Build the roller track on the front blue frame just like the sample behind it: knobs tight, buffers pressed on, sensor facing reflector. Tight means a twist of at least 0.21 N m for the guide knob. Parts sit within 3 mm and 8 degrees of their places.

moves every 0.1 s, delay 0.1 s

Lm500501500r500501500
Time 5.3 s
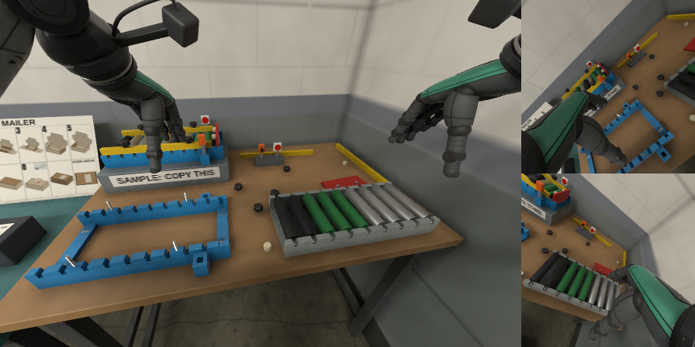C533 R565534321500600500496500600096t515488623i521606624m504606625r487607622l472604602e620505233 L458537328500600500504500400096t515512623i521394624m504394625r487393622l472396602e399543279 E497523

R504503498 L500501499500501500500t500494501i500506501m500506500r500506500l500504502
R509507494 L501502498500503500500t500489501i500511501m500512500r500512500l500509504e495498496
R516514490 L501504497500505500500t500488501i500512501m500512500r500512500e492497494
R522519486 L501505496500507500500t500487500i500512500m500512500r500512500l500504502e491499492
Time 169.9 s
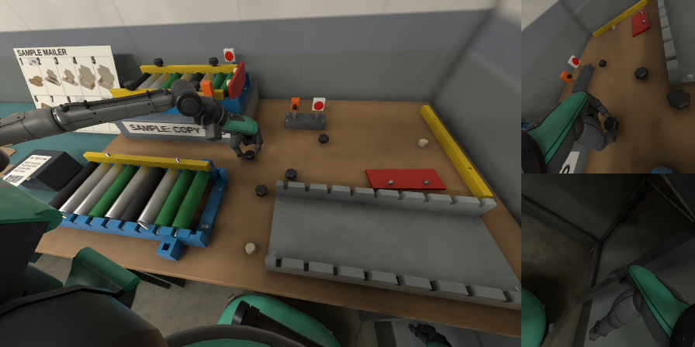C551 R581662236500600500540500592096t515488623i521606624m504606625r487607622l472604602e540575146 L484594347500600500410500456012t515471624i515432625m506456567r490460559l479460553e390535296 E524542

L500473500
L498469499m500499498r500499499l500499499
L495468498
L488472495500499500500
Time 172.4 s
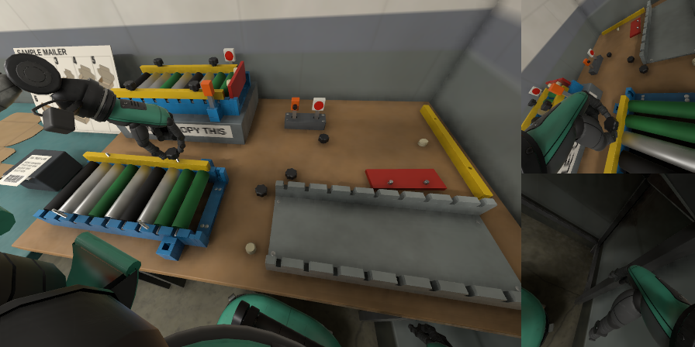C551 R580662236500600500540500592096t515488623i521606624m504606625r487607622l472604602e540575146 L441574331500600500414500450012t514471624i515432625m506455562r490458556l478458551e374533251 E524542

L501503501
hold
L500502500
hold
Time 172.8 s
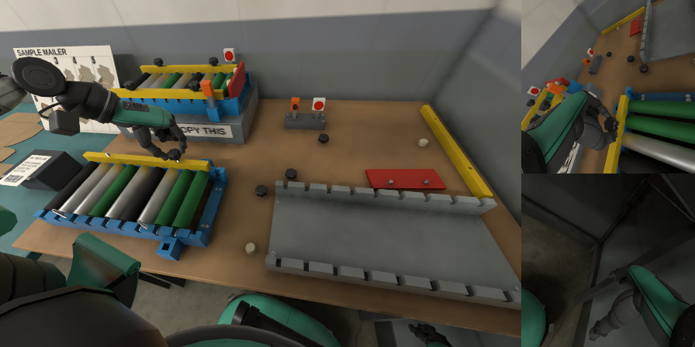C551 R580662236500600500540500592096t515488623i521606624m504606625r487607622l472604602e540575146 L442575331500600500414500450012t514471624i515432625m506455562r490458556l478458551e374533252 E524542

L500501500
L500501500
L500502500
hold
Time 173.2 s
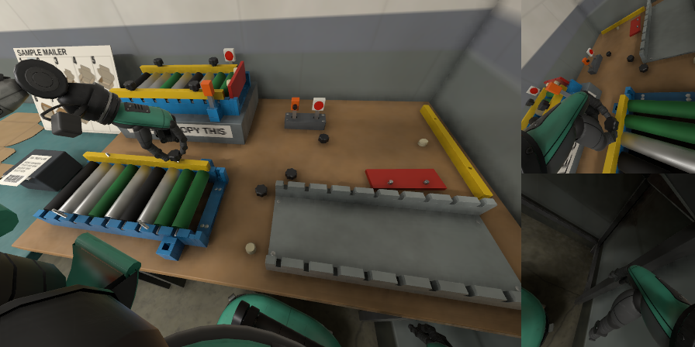C551 R580662236500600500540500592096t515488623i521606624m504606625r487607622l472604602e540575146 L442576331500600500414500450013t515471624i515432625m506455562r490458556l478458551e374533252 E524542

L500501500
hold
L500501500
L500502500
L500503500
L500500500
hold
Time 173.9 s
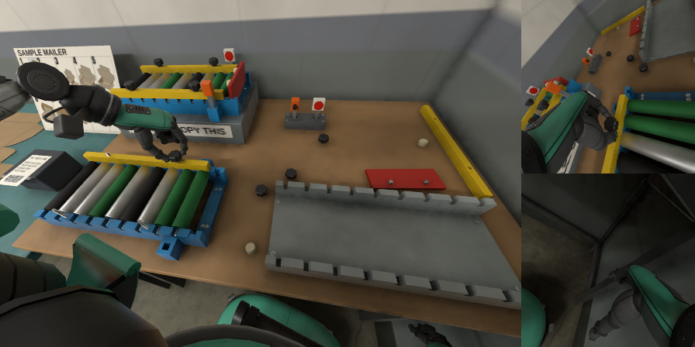C551 R580662236500600500540500592096t515488623i521606624m504606625r487607622l472604602e540575146 L442576331500600500414500450013t515471624i515432625m506455562r490458556l478458551e374533252 E524542

hold
L500500500
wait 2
Lt501494499i501506499m500500501r500500501l500500501
Lt500503500i500497500m500500502r500501502
Lt500505500i500495500m500500503l500501502
Lr500501502
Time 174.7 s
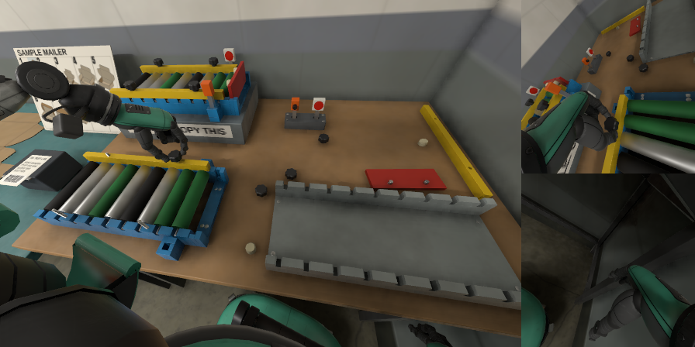C551 R580662236500600500540500592096t515488623i521606624m504606625r487607622l472604602e540575146 L442576331500600500414500450014t515472625i515431625m506455563r490458557l478458551e374533252 E524542

Lt501502500i499498500m500500502r500500502l501501502
Lt502500500m500501502r500500502
Lt502499500i499501500r500500502
Lt501496500i500504500l500500501
Lt500491499i501509499m500500501r500500501
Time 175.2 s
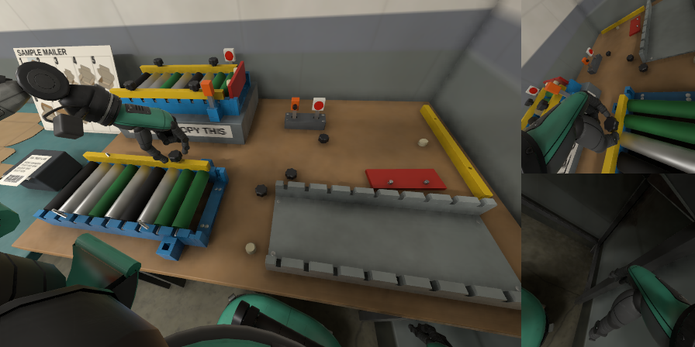C551 R580662236500600500540500592096t515488623i521606624m504606625r487607622l472604602e540575146 L442576331500600500414500450019t516475624i514428625m506456567r490459560l478459554e374533251 E524542

Lt500487498i502513498r500500501
Lt498489498i502512498
Lt497489498m500499501l501500501
Lt496489497i503511497
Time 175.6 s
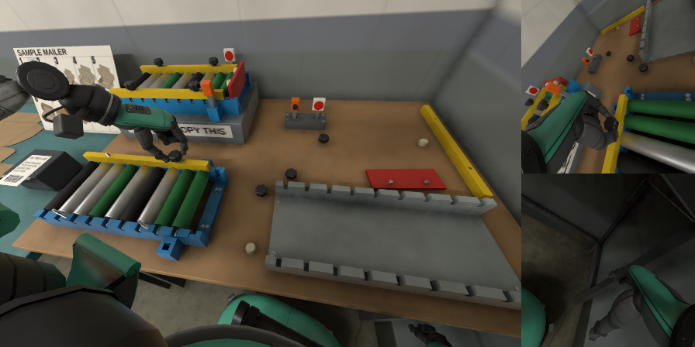C551 R581662236500600500540500592096t515488623i521606624m504606625r487607622l472604602e540575146 L442576331500600500414500450013t516471625i515432625m506456568r490459561l478459555e374533252 E524542

Lt495488497i504512497
Lt495487497i506512497m500500501r500500501
Lt495486497i506513497
Lt496485498i505514497
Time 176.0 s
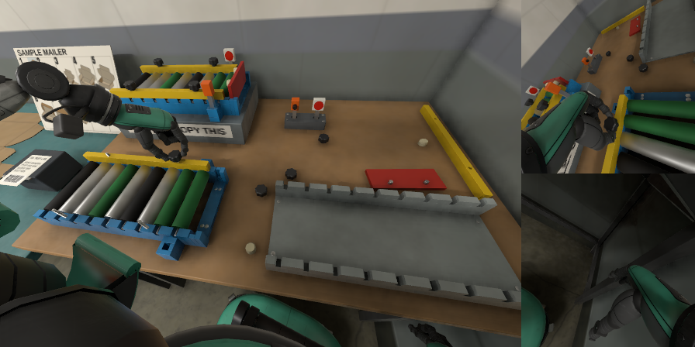C551 R580662236500600500540500592096t515488623i521606624m504606625r487607622l472604602e540575146 L442576331500600500414500450012t509471625i521433625m506455569r490459562l479459555e374533252 E524542

Lt497485498i502514497
Lt500485498i500514497
Lt496496500i502503500
Lt496499500i504500500
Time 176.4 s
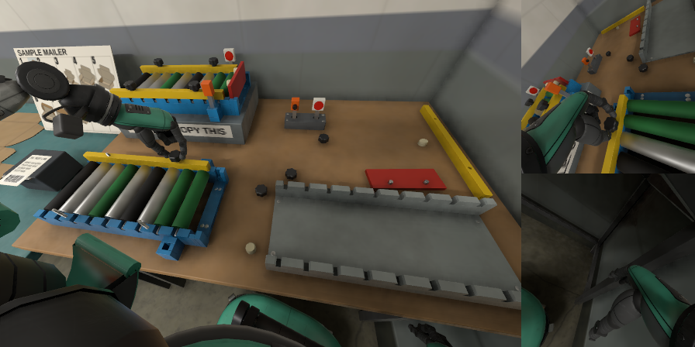C551 R580662236500600500540500592096t515488623i521606624m504606625r487607622l472604602e540575146 L442576331500600500414500450005t501466625i529438625m506455569r490459562l479459556e374533252 E524542

Lt496501499i504498499
Lt500503499i500496499
Lt507507500i493493500
Lt515509500i486492500
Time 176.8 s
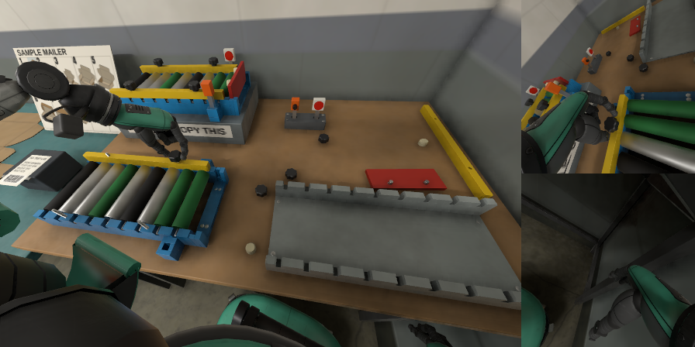C551 R581662236500600500540500592096t515488623i521606624m504606625r487607622l472604602e540575146 L442576331500600500414500450008t498467624i531435625m506455569r490459562l479459556e374533251 E524542

Lt516507500i484494500
Lt512501500i490500500
Lt505494499i496506499
Lt502489498i501512498
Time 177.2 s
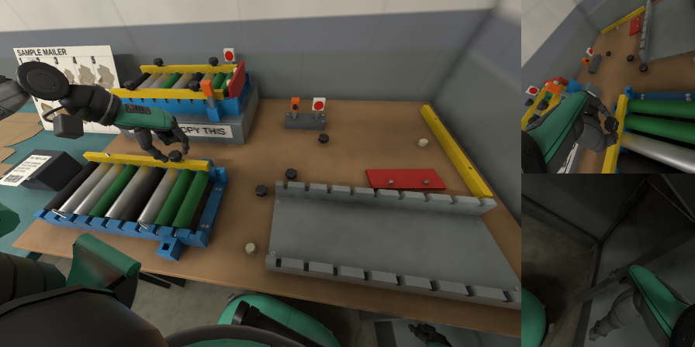C551 R580662236500600500540500592096t515488623i521606624m504606625r487607622l472604602e540575146 L442576331500600500414500450017t516474624i515429625m506455569r490459562l479459556e374533251 E524542

Lt501488498i501512498
Lt498489498
Lt497489498i502511498
Lt496489497i504511497
Lt495488497i506512497
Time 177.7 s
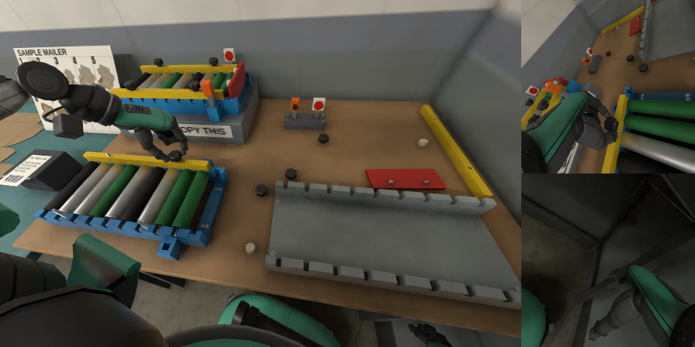C551 R580662236500600500540500592096t515488623i521606624m504606625r487607622l472604602e540575146 L442576331500600500414500450013t514471625i515432625m506455569r490459562l479459556e374533252 E524542

Lt495486497i506513497
Lt495485498i505513497
Lt497485498i503514497
Lt499484498i502514497
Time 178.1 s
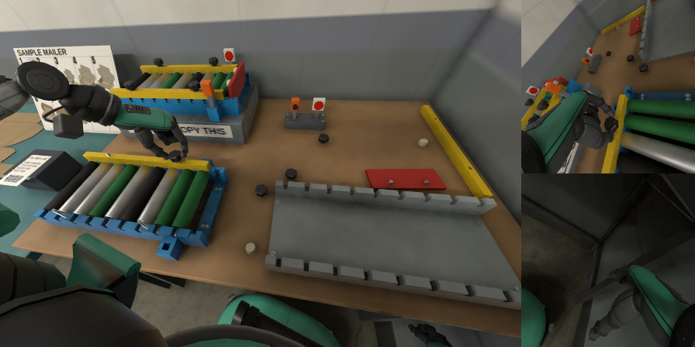C551 R580662236500600500540500592096t515488623i521606624m504606625r487607622l472604602e540575146 L442576331500600500414500450009t505469625i525434625m506455569r490459562l479459556e374533252 E524542

hold
Lt496498500i503502500
Lt495501500i504499500
Lt498503500i502497500
